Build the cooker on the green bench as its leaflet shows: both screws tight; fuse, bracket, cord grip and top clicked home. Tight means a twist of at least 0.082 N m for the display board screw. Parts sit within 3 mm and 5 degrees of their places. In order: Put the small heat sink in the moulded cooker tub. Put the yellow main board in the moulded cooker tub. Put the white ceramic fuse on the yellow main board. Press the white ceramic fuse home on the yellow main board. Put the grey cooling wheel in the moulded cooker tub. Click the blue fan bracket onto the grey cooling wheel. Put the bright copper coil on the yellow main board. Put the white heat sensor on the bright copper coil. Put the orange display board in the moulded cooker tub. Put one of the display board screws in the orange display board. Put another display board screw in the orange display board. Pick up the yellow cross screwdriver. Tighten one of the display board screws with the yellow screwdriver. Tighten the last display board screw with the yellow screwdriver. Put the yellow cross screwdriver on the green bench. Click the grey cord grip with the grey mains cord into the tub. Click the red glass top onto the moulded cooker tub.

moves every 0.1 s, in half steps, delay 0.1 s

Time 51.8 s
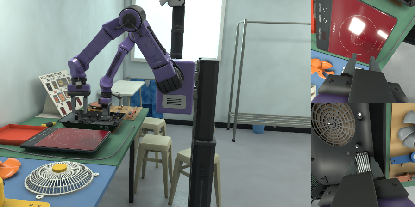C512 R428618670501600499508501600042e471492675 L416583567500600500600500507040e478477539

R493440507
R484440519
R461456540
R442476562500500500503
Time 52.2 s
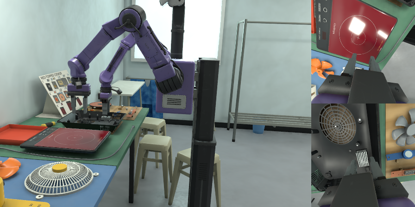C512 R426609671501600499508501600042e476487677 L416583567500600500600500507040e478477539

R425490580
R416496589500500500507
R411498592
R411498592501500502509
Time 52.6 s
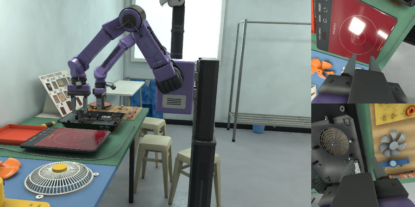C512 R414606684501600499508501600052e474491685 L416583567500600500600500507040e478477539

R411500592
R412500590501500502509
R414500586
R418500584501500502509
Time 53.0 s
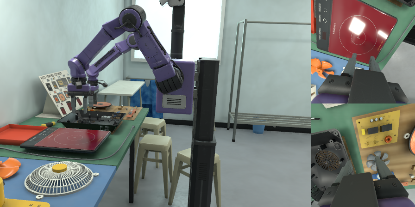C512 R400606699501600499508501600070e467503693 L416583567500600500600500507040e478477539

R428502573
R440506558501500502509
R459516537
R476528517501502502506
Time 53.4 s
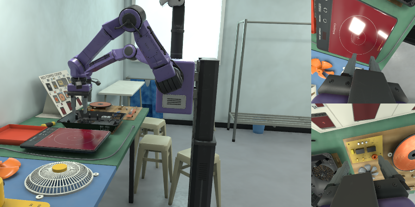C512 R385606715501600499508501600088e461520697 L416583567500600500600500507040e478477539

R490528506
R496522500
R497512499
hold
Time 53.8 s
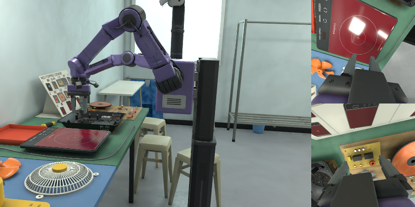C512 R382610718501600499509500600094e459528697 L416583567500600500600500507040e478477539

hold
hold
hold
R500512500500498500491
R501526497500498500490
